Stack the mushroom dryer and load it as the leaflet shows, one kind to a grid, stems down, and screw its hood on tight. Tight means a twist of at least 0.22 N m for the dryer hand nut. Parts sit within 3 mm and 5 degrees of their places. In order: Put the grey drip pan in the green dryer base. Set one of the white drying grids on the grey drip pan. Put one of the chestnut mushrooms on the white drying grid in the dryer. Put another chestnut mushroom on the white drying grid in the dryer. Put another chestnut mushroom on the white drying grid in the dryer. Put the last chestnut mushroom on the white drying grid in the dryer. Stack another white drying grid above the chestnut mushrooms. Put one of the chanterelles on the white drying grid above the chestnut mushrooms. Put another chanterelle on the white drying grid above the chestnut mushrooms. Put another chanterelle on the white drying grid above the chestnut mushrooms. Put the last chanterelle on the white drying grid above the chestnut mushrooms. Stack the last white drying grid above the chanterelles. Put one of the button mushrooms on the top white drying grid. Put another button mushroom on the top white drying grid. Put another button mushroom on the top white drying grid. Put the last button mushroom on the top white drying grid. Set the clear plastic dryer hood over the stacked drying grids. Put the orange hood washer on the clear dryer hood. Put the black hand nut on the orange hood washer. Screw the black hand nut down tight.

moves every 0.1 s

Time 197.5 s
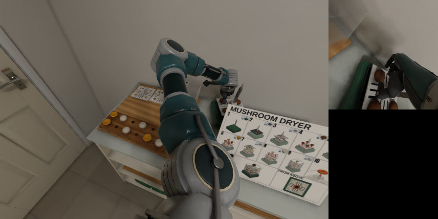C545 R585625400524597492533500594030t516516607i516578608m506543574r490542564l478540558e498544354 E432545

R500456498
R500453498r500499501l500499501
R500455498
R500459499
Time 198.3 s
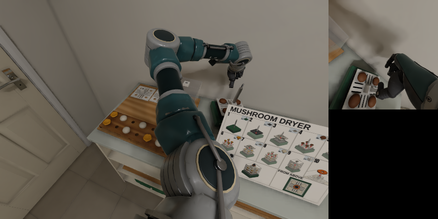C545 R585598400524597492533500594030t516516607i516578608m506543574r490540566l478539559e492537352 E432545

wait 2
Rt500500501i500501502m500500501
Rt501496508i501507510m499501511
Rt503487515i502517516m499510532
Rt499478515i505524513m499539546
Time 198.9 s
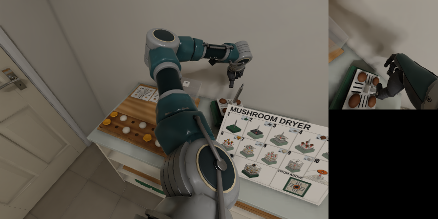C545 R585598400524597492533500594040t517511616i516588619m505544589r490540566l478539559e492537352 E432545

Rt500478508i505515506m501559536
Rt498487501m501543516
Rt499494498i504502499m501524501
Rm501511499
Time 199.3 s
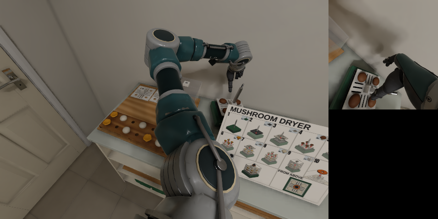C545 R585598400524597492533500594095t516490624i521602625m506598626r490540566l478539559e492537352 E432545

Rm500507500
hold
Ri500504499
hold
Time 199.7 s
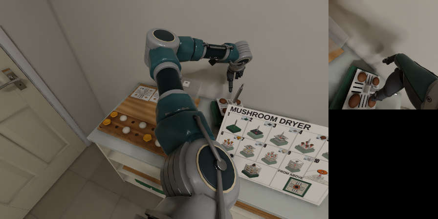C545 R585598400524597492533500594096t515488623i524602625m506606625r490540566l478539559e492537352 E432545

hold
hold
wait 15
R495494502500500501500t500508502i500495501m500498500
R489488505t500514502i500490501m500492500
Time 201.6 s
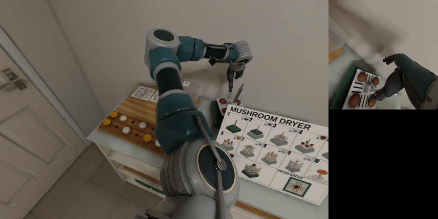C545 R584598400523597492533500594096t515490623i524604625m506606625r490540566l478539559e492537352 E432545

R476480509500500501500t500517501i500486500m500488500
R464475510501500501500t500513500i500488500m500488500
R453473511t500511500i500488500m500488500e467491488
R449475509t500508500i500487500m500488500e464492485
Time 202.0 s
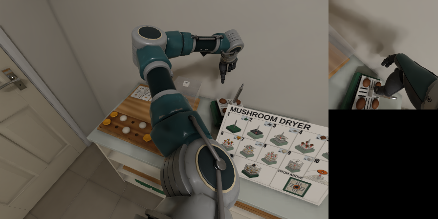C545 R571589405522597493533500594066t515508624i524587625m506591625r490540566l478539559e482534349 E432545

R447479508t500508500i500494500m500488500
R446483507i500495500m500495500
R445488508499500499500i500497500m500495500
R444492509i500498500m500499500
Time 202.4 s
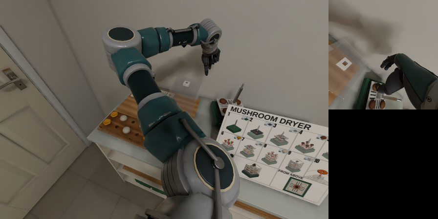C545 R549582409522597493533500594049t515516624i524578625m506580625r490540566l478539559e466534341 E432545

R443496510t500504500i500497500m500497500r500500497l501501498
R444500510500500500500t499500500i500499500m500499500r500500501l501500500e472514483
R445505510t500504500i500497500m500497500r500500499l500500499e475514483
R446510511t500499500i500501500m500499500r500500502l500500501e479519486
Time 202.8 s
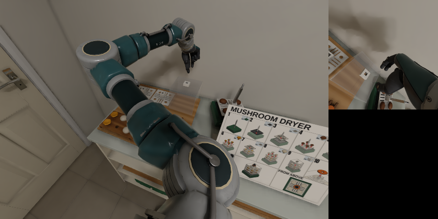C545 R529581413523597492533500594045t515517624i524576625m506578625r490540565l479539559e453540333 E432545

R447515513r500500501l500500501e483522489
R448519514500500501500e486520490
R450522515501500502500
R452525514502500504500
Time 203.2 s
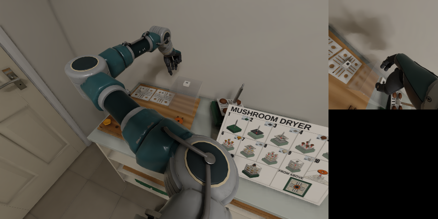C545 R504589420522597492533500594045t515517624i524577625m506577625r490540566l479539560e446547328 E432545

R455528514502500506500
R456530514503500509500
R457531514505501512500e499513500
R458532514506501515500e501510502
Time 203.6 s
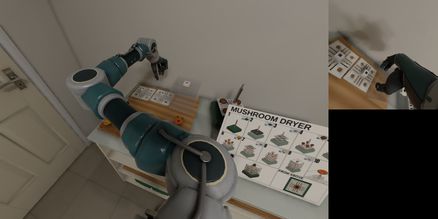C545 R485603426511599496534500594045t515517624i524577625m506577625r490540566l479539560e444555326 E432545

R461533516507501517500e504508505
R464535519507501518500
R467535522507501519500
R469536523507500519500
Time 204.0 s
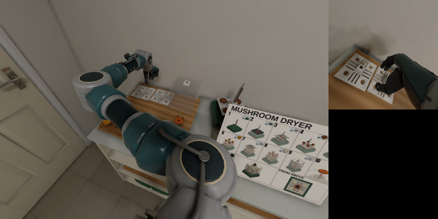C545 R469616434486599505535500594046t515517624i524577625m506577625r490540566l479539560e447558329 E432545

R473537524507501518500
R477535524507501516500
R484527519506501513500
R491517512504500509500
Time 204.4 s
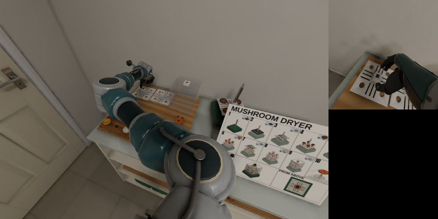C545 R458630444465593513536501593046t515517624i524577625m506577625r490540566l479539560e453566335 E432545

R496507505
hold
R501499498
hold
R501500498
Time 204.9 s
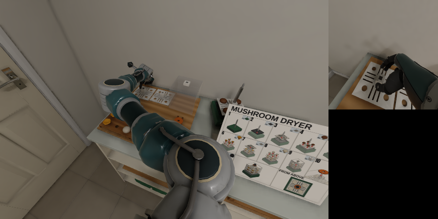C545 R457632446462591514536500593046t515517624i524577625m506577625r490540566l479539560e455567336 E432545

R501503498e505502503
R501508498e507504505
R502513498
R502518498t500503500i500497500m500497500
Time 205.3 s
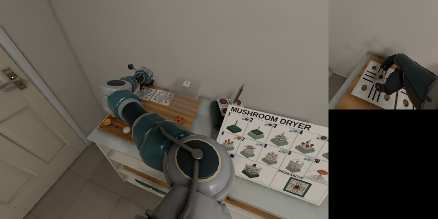C545 R457635446462591514536500593046t515517624i524577625m506577625r490540566l479539560e456569337 E432545

R502516498t500508500i500492500m500492500
R502511498t500512500i500488500m500488500
R502505498t500511500i500488500m500488500
Rt500505500i500495500m500499500
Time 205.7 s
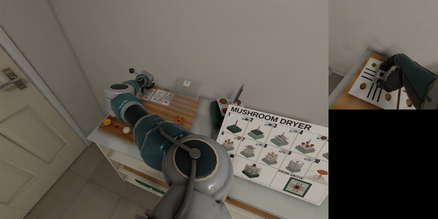C545 R457641446462591514536500593025t515527625i524567626m506567626r490540566l479539560e458573337 E432545

Rt500503499i500499499m500500499r500500499l500500499
R500499497t501511496i499497498m500496497r500500497l500500497
R500496497t501517494i499492497m500492496l501500497
R501490498r500500497
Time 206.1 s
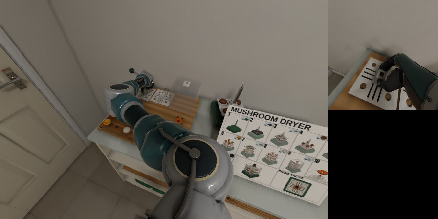C545 R457641446462591514536501593024t515528624i524567625m506567625r490540564l479539557e457572337 E432545

R501481498t501517495i499490497m500490497r500500497l501501498
R501476498l501501498
R501477498i498490498r500500497l500500498
R501482498t502517495l500500498
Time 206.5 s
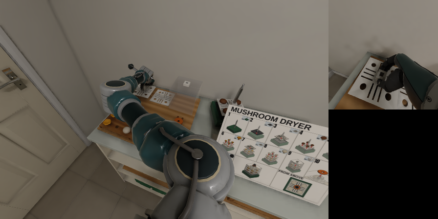C545 R457634446462591514536500593023t515528624i524566625m507566625r490540561l479540555e455568336 E432545

R502490498r500501497l500500498
hold
Rr500501498l500501498
hold
hold
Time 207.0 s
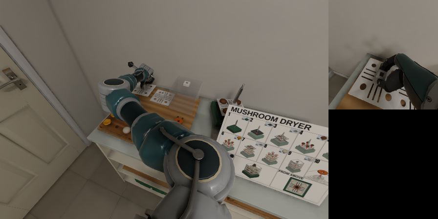C545 R458632446462591514536500593023t515528624i523566625m507566625r490542557l478542551e455567336 E432545

Rr499501499l500501499
R501498498
hold
Rr500501499
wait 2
R507494495
R514488493
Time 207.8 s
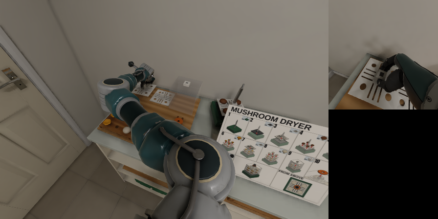C545 R458631446462591514536501593023t515528624i523566625m507566625r490543556l478542551e455566336 E432545

R524478488501499500500e497483499
R532470485501498500500e498478501
R538464482500498500500e500474502
R540461481
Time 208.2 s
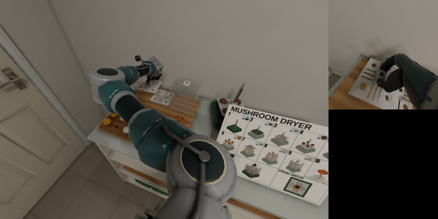C545 R470620441462591514534500594023t515528624i523566625m507566625r490543556l478542551e453557335 E432545

R540459481
R539460481500501500500
R539461480500503500500
R540462479500505500500e505477501
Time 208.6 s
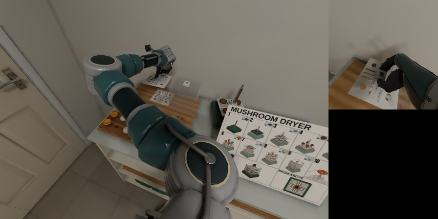C545 R488603433462591516537499593023t515528624i523566625m507566625r490543556l478542551e453548334 E432545

R541463478499506500500e506477501
R541464478499508500500e507478501
R543467477500510500500e506483501
R544470475500511500500e506485501
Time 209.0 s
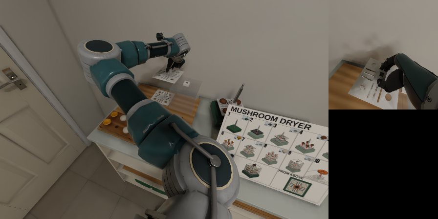C545 R505589424464591520548500588023t515528624i523566625m507566625r490543556l478542551e454538334 E432545

R545473473500513500500e506487501
R546477472500515500500e507489502
R547481471500516500500e507492503
R548485470500517500500e507494504
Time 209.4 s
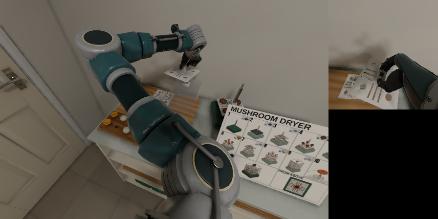C545 R523580414469591527565499576023t515528624i523566625m507566625r490543556l478542551e456533334 E432545

R548489469500518500500
R548491468500519499500
R548493467500519499500
R547495467500519500500
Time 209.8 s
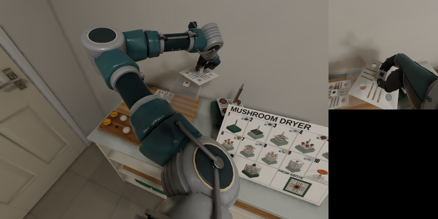C545 R543577402478591534583499556023t515528624i523566625m507566625r490543556l478542551e459532336 E432545

R547498465500518500500
R546498464500518500500
R545498462500517500500
R543497461500516499500
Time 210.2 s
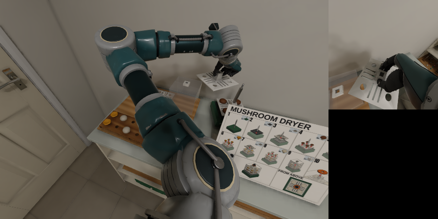C545 R562576388487591539594499534023t515528624i523566625m507566625r490543556l478542551e465533340 E432545

R541495460500516499500e520498511
R540494459500516500500
R540492458500516500500
R539492457500515500500
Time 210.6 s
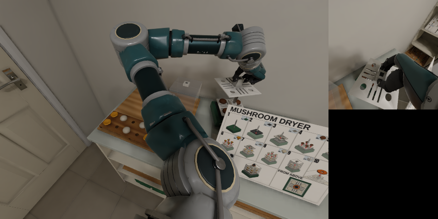C545 R578574371496591541599498513023t515528624i523566625m507566625r490543556l478542551e473532345 E432545

R537492459500515500500
R534493462500515500500
R527495471500512499500
R517497481500508499500
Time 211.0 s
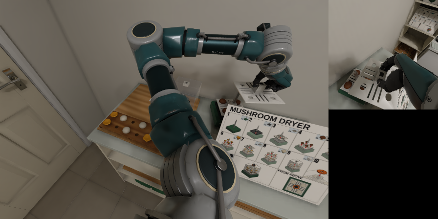C545 R591571358504591541600498494023t515528624i523566625m507566625r490543556l478542551e483532349 E432545

R508498490
R502499496
hold
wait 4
R499500499
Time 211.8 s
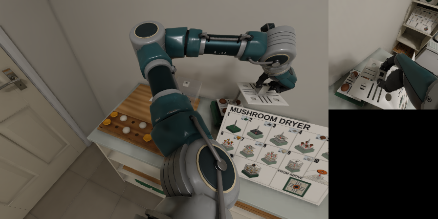C545 R592571357505591541600498492023t515528624i523566625m507566625r490543556l478542551e485532349 E432545

hold
hold
hold
R501500504
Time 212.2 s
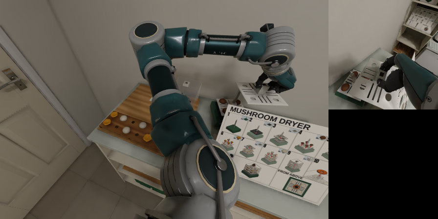C545 R592571357505591541600498492023t515528624i523566625m507566625r490543556l478542551e484533349 E432545

R502502512
R503505524
R503507534
R504508541499500500500
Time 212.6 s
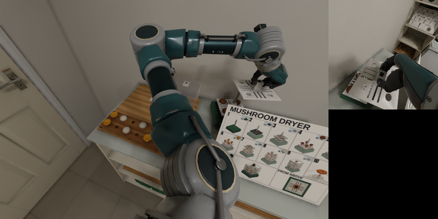C545 R593574369505591541600498493023t515528624i523566625m507566625r490543556l478542551e484534350 E432545

R504509543
R505509543
R504508540
R503507530500500500500
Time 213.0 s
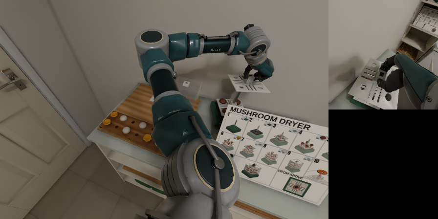C545 R595578386505592540600498493023t515528624i523566625m507566625r490543556l478542551e486537351 E432545

R502507518
R501508507
R500510501
R500511498
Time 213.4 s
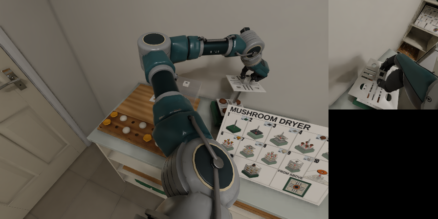C545 R595581390505591540600498492023t516528624i523566625m507566625r490543556l478542551e488539352 E432545

R500512498
R500516498t499517495i500490497m499492497
R500520498
R500517499
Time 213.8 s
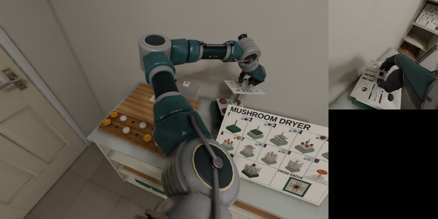C545 R595588389505592540600498493023t515528624i524565625m506566625r490543556l478542551e488540352 E432545

R500519498i499492498m499492498
R501527499
R502534500
R501537500
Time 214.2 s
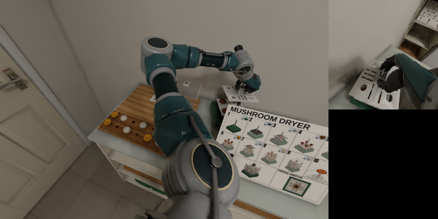C545 R595599389505592540600498492023t514527624i524565625m505565625r490543556l478542551e489542353 E432545

R501537501t503518495m500494498
R501531501
R501524500
R501517500
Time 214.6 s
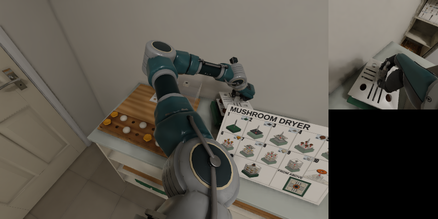C545 R595610389505592540600498492023t514527624i524565625m505565625r490543556l478542551e490545354 E432545

R501511501
hold
hold
Rt504519495
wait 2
R501502501
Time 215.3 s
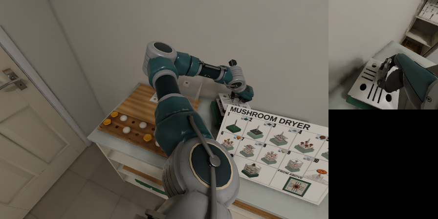C545 R595612389505592540600498492023t514527624i524565625m505565625r490543556l478542551e491546354 E432545

R501504501
R501504501
R501503501
hold
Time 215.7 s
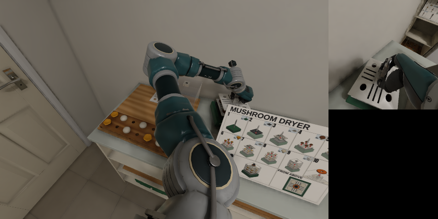C545 R595613390505591540600498492023t514527624i524565625m505565625r490543556l478542551e491546355 E432545

R501503501
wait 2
R501503501t502510498i499496499m500497499
Rt499500500i500499500m500500501
Rt500499500i500501500m500501500
Rt500499500i500502500m500502500
